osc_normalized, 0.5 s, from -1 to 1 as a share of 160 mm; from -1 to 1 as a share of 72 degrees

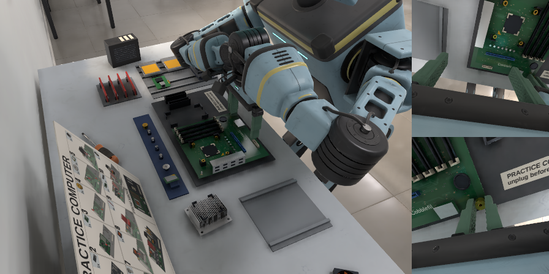R 310 -67 45, 1 0 -100, -13 -99 0, 16. L 383 134 172, 0 0 -100, 1 -100 0, 102. Base. Camera 739 734 732, -29 -69 -66, -92 40 -2

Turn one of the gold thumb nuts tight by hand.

[0.000, -0.002, 0.000, 0.006, 0.002, -0.409, 0.81, 0.000, 0.000, 0.000, 0.000, 0.000, 0.000, -0.85, 0.000, 0.000, 0.000]
